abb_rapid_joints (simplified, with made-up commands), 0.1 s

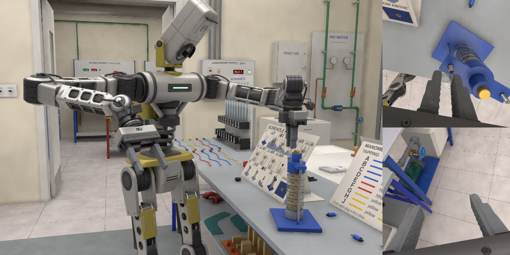R joints 75 90 -87 128 47 -48 -126, 454 -360 257, 72 1 -69, 1 -100 0, 65. L joints 76 35 -66 86 77 -105 -69, 504 189 261, 0 1 -100, 90 -44 0, 15. Torso joints 480. Base. Camera 1182 -833 476, -76 63 -13, 64 77 1
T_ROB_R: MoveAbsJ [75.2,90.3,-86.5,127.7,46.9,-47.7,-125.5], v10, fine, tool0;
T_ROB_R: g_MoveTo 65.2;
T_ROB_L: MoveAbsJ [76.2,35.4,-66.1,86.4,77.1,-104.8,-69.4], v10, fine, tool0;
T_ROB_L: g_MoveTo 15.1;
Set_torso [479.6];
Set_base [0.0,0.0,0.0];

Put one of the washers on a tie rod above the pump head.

T_ROB_R: MoveAbsJ [75.2,90.3,-86.6,127.7,46.9,-47.7,-125.5], v10, fine, tool0;
T_ROB_L: MoveAbsJ [75.9,33.6,-66.3,85.7,76.6,-104.4,-68.1], v150, fine, tool0;
T_ROB_L: g_MoveTo 10.1;
